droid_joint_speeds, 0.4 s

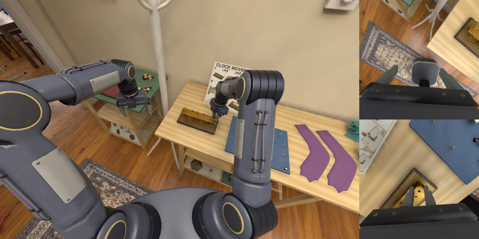R joints -9 47 -28 80 0 52 63, 552 -287 91, 0 0 -100, -96 -29 0, 25. L joints -16 29 -1 86 -20 72 23, 496 142 250, 0 0 -100, 0 -100 0, 110. Torso joints 505. Base. Camera 50 -10 736, 62 -7 -78, -11 -99 0

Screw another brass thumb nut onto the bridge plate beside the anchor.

[-0.26, 0.14, -0.47, 0.00, 0.49, 0.03, 1.67, 1.00, 0.00, 0.00, 0.00, 0.00, 0.00, 0.00, 0.00, 0.00, 0.000, 0.000, 0.000, 0.000]
